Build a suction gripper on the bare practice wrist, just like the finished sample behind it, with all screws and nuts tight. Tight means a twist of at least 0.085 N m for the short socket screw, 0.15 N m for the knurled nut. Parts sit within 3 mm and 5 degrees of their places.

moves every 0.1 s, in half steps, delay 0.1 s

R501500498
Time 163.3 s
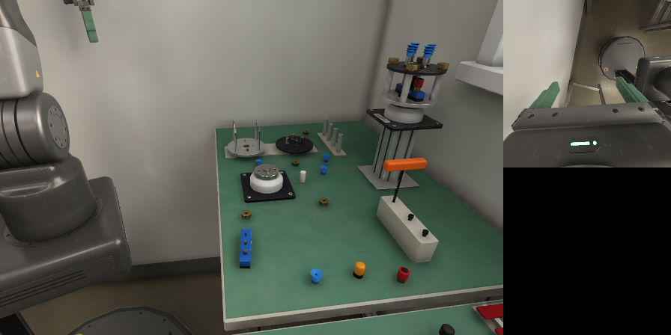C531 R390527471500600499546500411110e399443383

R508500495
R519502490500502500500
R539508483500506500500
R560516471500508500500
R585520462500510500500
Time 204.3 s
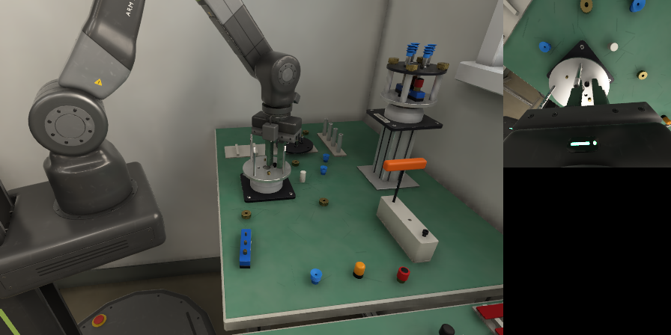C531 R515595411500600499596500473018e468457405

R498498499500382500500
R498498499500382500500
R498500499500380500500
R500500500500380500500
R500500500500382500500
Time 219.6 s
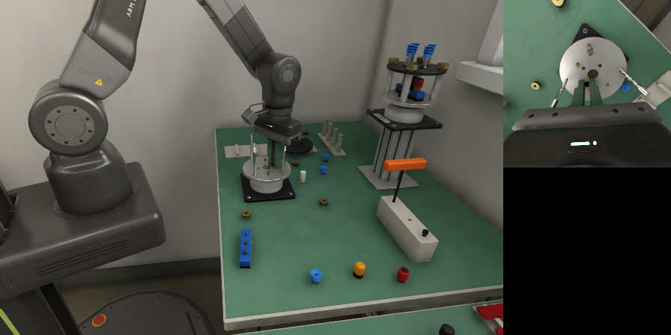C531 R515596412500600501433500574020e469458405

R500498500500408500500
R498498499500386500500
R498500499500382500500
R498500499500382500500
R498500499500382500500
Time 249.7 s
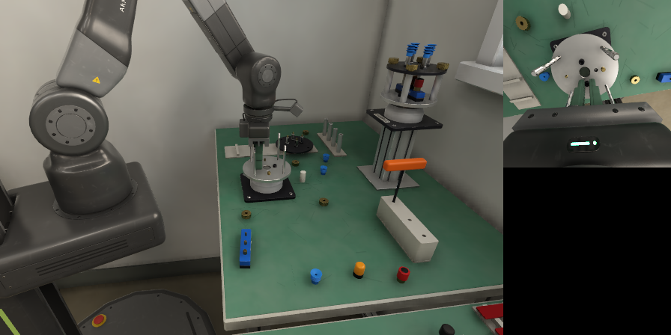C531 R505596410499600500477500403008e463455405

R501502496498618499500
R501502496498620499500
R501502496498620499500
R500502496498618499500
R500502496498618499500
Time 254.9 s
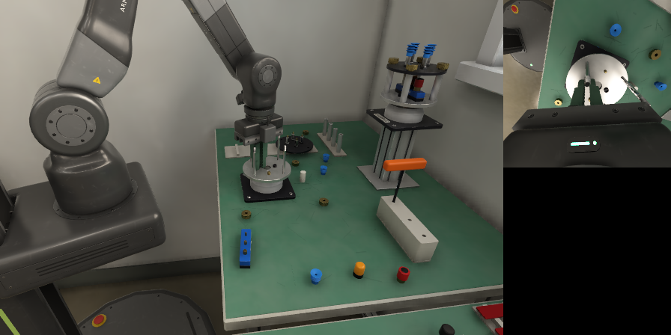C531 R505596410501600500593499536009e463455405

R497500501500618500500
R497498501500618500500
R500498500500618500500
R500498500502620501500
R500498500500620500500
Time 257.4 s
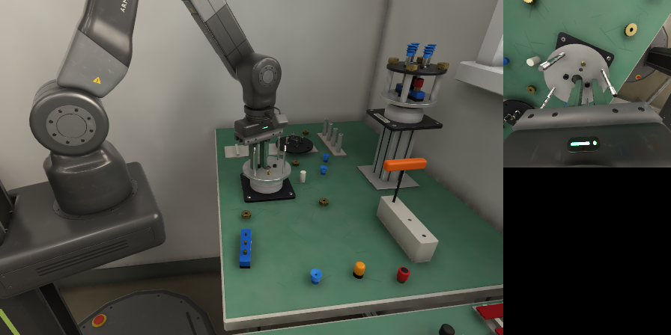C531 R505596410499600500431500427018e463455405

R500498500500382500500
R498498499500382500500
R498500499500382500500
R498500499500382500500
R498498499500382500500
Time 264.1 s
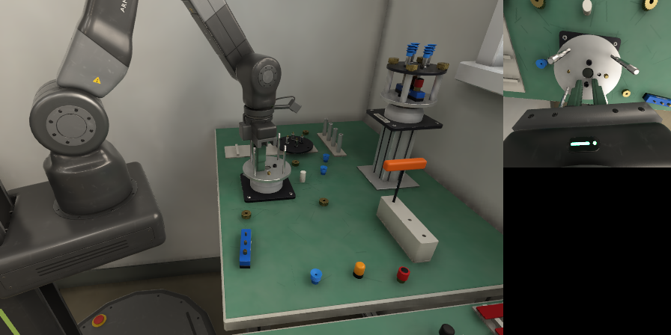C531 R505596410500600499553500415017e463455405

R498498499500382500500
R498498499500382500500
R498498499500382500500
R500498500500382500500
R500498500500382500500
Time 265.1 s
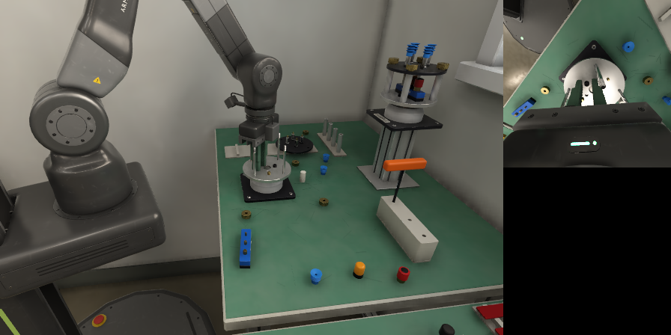C531 R505596410500600500534500594017e463455405

hold
R498500499500538500500
R498500499500592500500
R496500499500616500500
R496500499500620500500
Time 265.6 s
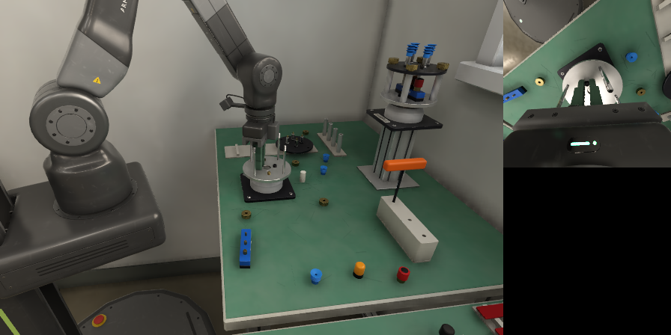C531 R505596410500600500554500584009e463455405

R498500499500618500500
R498500499500618500500
R498500499500618500500
R498500499500618500500
R498500499500618500500
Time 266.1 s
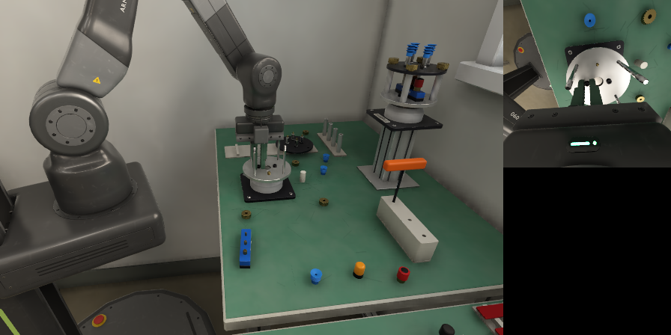C531 R505596410500600500599500488009e463455405

R498500499500618500500
R500500500500618500500
R501500498500618500500
R501500498500618500500
R503500499498618499500
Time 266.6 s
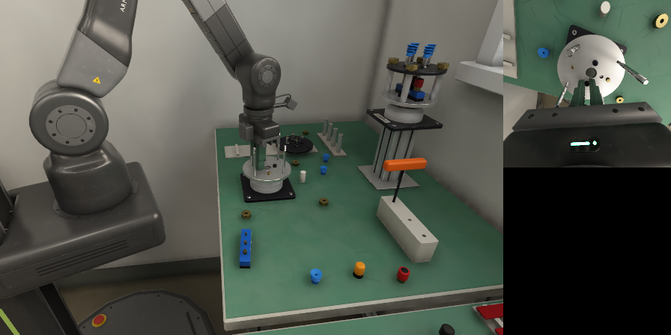C531 R505596410499600500532500405009e463455405

R503500499498618499500
R503500497500618500500
R501500496501618498500
R501500496499620497500
R501500496498618499500
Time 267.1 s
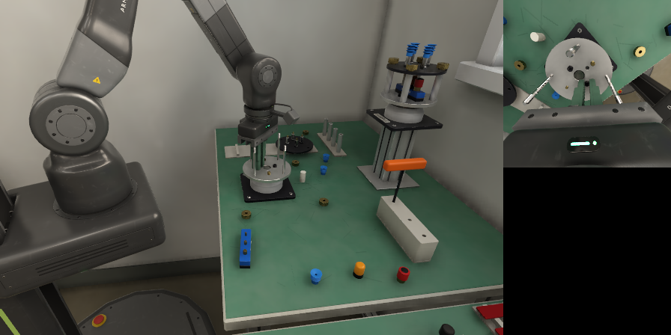C531 R505596410499600500429500430009e463455405

R500500496500618500500
R500500496500618500500
R500500496498618499500
R500500496498618499500
R499500497500612500515
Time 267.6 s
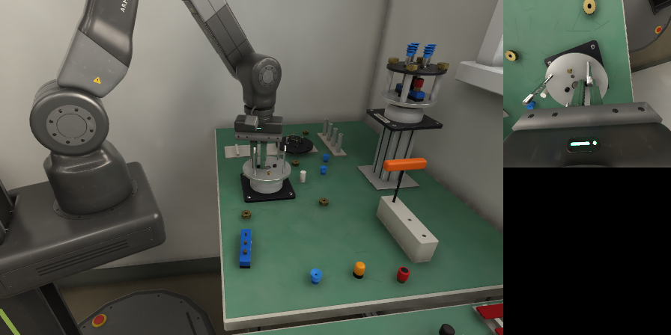C531 R505596411500600501406500534009e463455405

R499500497500576500509
R499500497498536499500
R499500497498512499500
hold
hold
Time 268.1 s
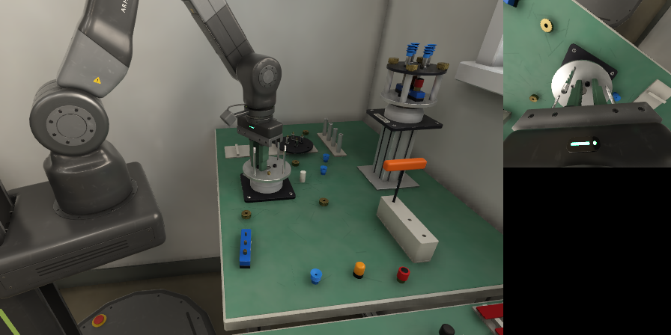C531 R505596410500600500433500574018e464455405

hold
hold
R498498499500450500500
R499498497500402500500
R499498497500384500500
R498498499500384500500
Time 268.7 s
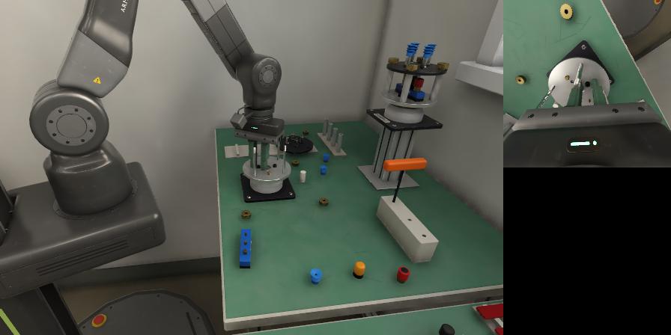C531 R505596410500600500403500524018e463455405

R498498499500384500500
R498498499500382500500
R500500500500382500500
R500500500500382500500
R498500499500382500500
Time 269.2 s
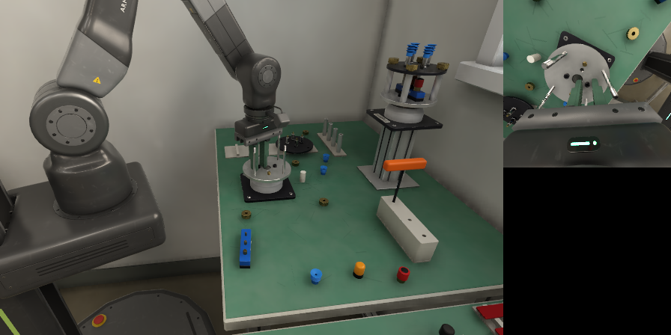C531 R505596410500600500436500423018e463455405

R498498499500384500500
R498498499500384500500
R498500499500382500500
R498500499500382500500
R498498499500384500500
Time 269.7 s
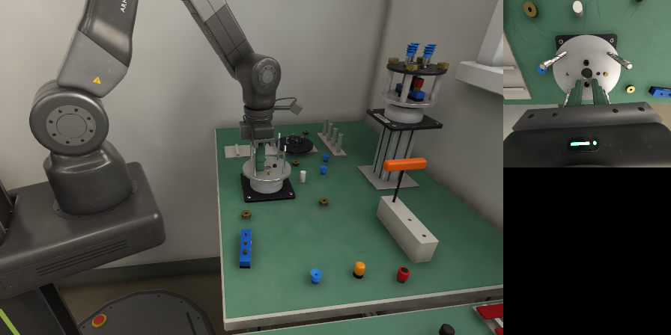C531 R505596410500600500540500408018e463455405

R498498499500384500500
R498500499498382499500
R498500499498382499500
R498500499500382500500
R500498500500384500500
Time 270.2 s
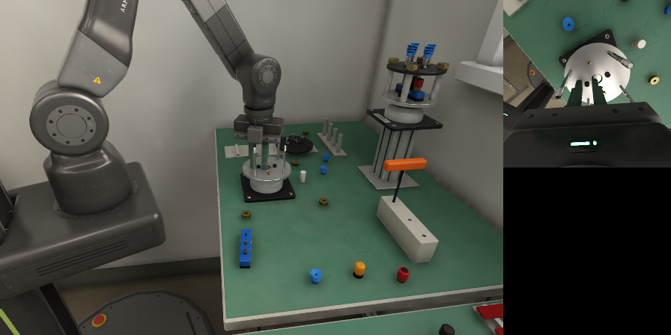C531 R505596410500600500600500496018e463455405

R500498500500384500500
R498498499500382500500
R498500499500382500500
R498498499500384500500
R498498499500390500482
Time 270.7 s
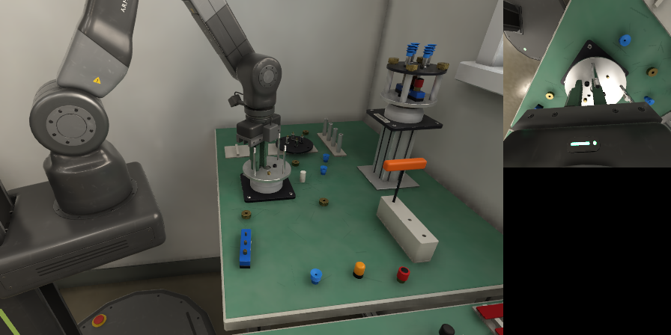C531 R505596410500600500548500587018e463455405

R498500499500426500500
hold
R498500499500536500500
R498498499500590500500
R498498499500614500500
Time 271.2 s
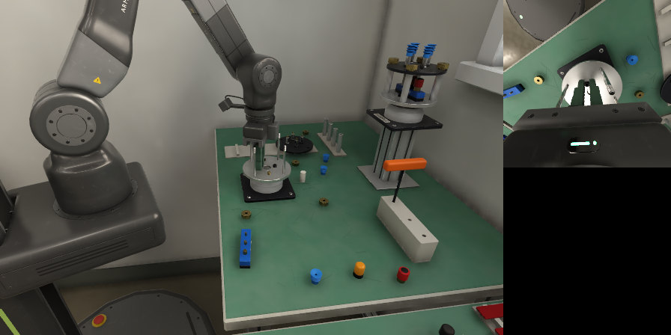C531 R505596410500600500548500588009e464455405

R498498499501618498500
R498498499501618498500
R498498499500616500500
R498496499500616500500
R500496500500618500500
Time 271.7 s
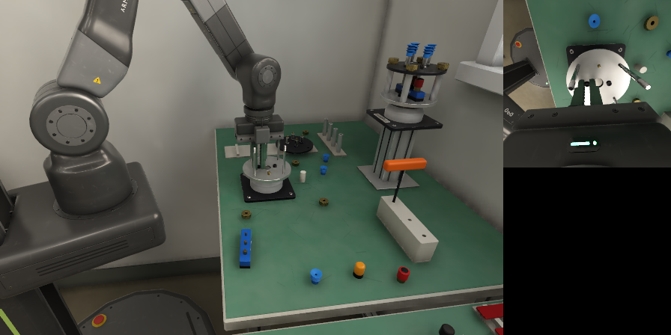C531 R505596410500600499600500496009e463455405

R500496500500618500500
R500496500500616500500
R501496498501616498500
R501498498501618498500
R501498498501618498500
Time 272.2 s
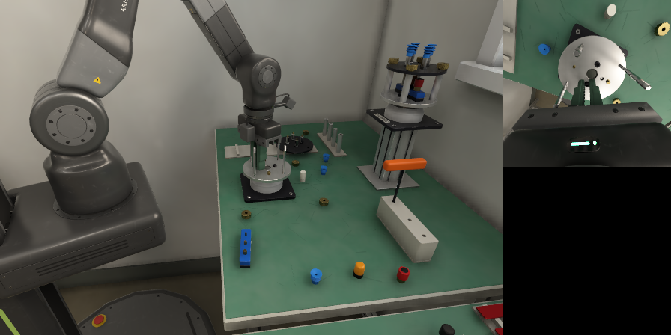C531 R505596410500600499540500408009e463455405

R501498498500618500500
R501498498500618500500
R501498498500616500500
R501498498501616498500
R501498498501618498500
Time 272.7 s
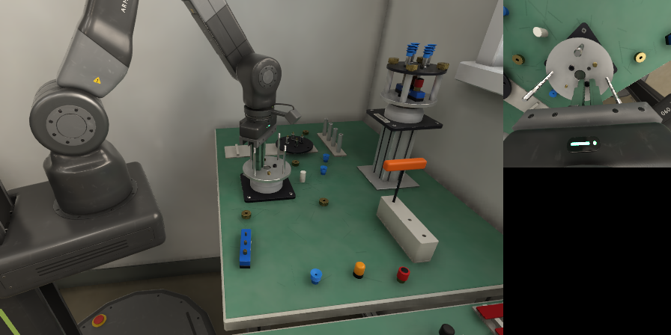C531 R505596410499600500436500423009e464455405

R501498498498618499500
R501496498500618500500
R501498498500616500500
R501498498500618500500
R500496500498618499500
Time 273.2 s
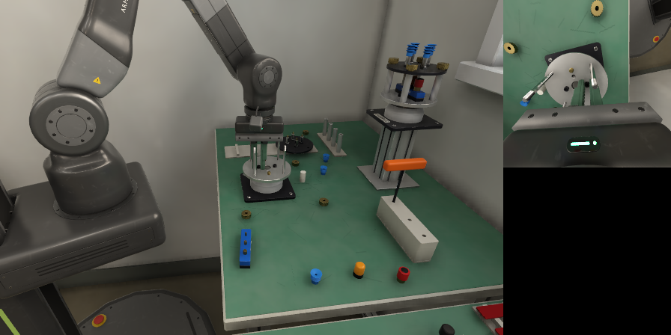C531 R505596410499600500403499524009e464455405

R500496500499610497514
R500498500501574498509
R500498500501536498500
R498498499500514500500
hold
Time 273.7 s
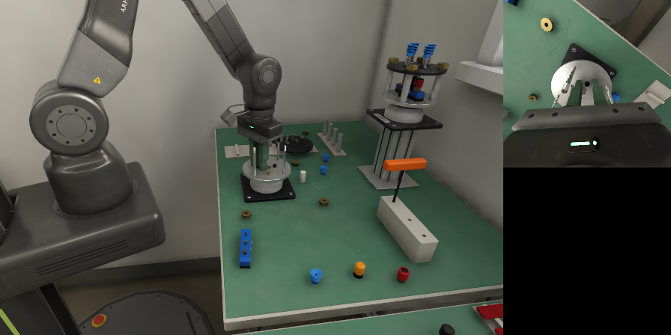C531 R505596410500600501433499574023e463455405

hold
hold
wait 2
R498486499
R498470499
R503444499500496500500
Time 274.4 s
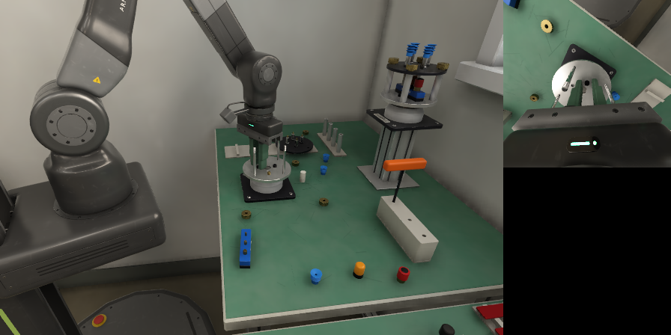C531 R505593410500600501433499574017e461453404

R507422498500488500500
R521412489500462500500
R538416480500436500540
R552434475500418500540
R559452473500408500540
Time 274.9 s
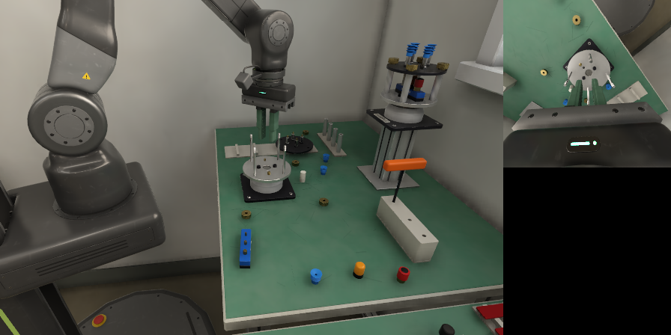C531 R513572407500600501407500538017e450447394

R562464472500404500540
R560472472498402499540
R558478471498402499540
R556480470500402500530
R558484471500402500500
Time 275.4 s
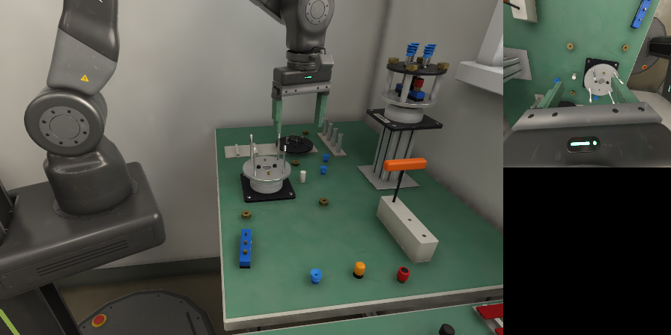C531 R530564399499600500414499449100e457449392

R558488471500402500500
R557490473500402500500
R555490474501402498500
R556492472501402498500
R557494468500400500500
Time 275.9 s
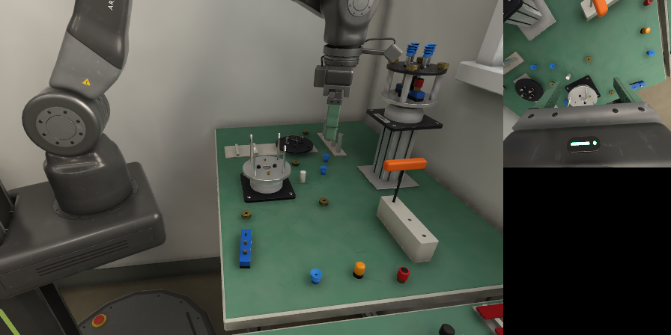C531 R546562391500600500490500401100e467454390

R556494470498400499500
R556492472499402497500
R555494474501402498500
R556502472500402500500
R558508471500402500500
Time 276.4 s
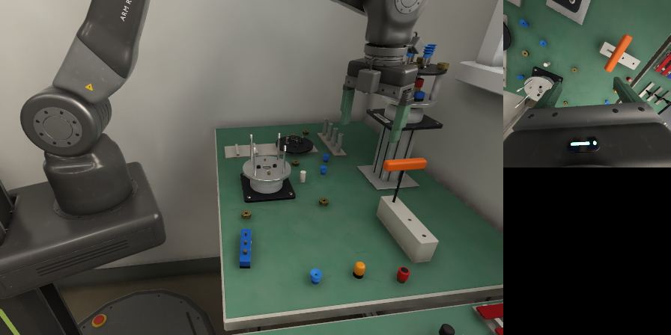C531 R562561383500600500574500433100e479461387

R560510472500404500500
R554516476499408497500
R546524479499418497500
R531530486501442498500
R518532492501464498500
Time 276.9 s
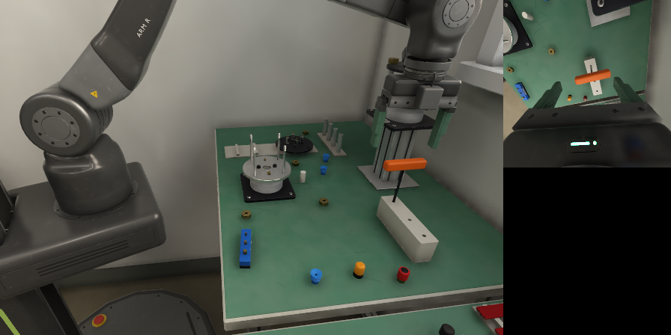C531 R576567377500600500600500505100e492471385

R508524497499482497500
R501514498
R497506501500500500500
R497502501
R499500502
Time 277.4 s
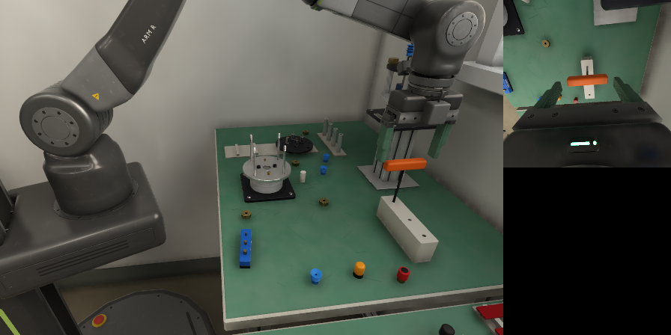C531 R578572376500600500599500513100e494473385

hold
hold
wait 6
R497502501
R497508501
R496518500
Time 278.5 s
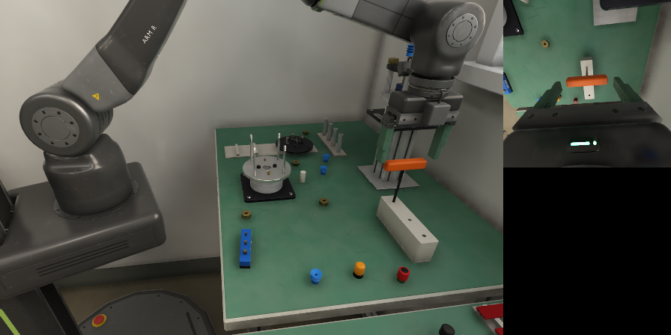C531 R578573376500600500599500513100e494474385

R496526500
R496522500500502500500
R497514501500502500460
R497506501500500500460
R499502502500500500460
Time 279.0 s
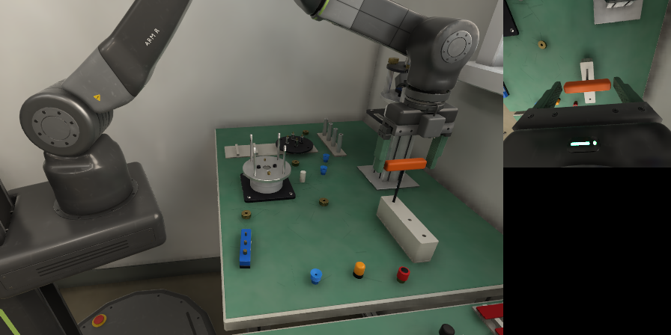C531 R578578376500600500599500512100e496476385

hold
R497498501500500500460
R497498501501500498490
R497498501501500498490
R498498499500500500490
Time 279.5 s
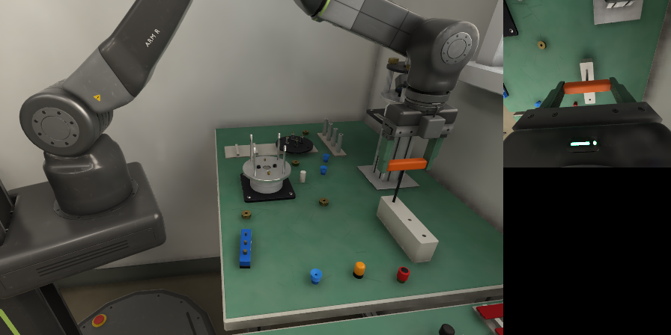C531 R578578376500600500599500512084e496476385

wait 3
R497498501
hold
hold
R498490499
R498480499
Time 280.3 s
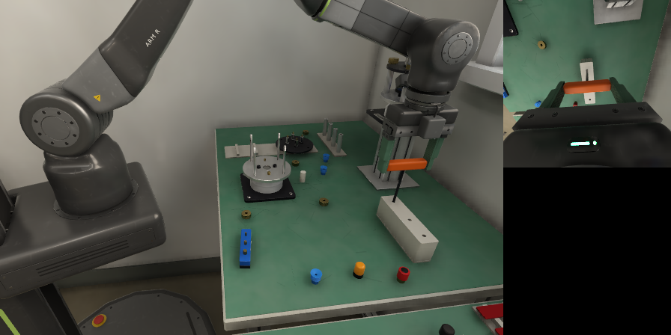C531 R578578376500600500599500512084e496476385

R496464499
R496452500
R495446502
R492448505498498499500
R475452514
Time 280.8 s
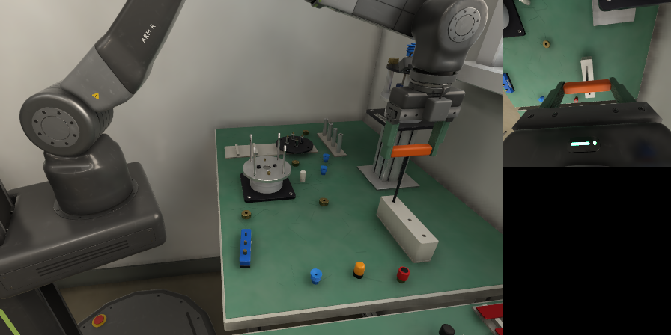C531 R578567376500600500599500512084e492471385

R455458528500496500500
R431464542500492500500
R409472553500488500500
R401476558500488500500
R400478560501488503500
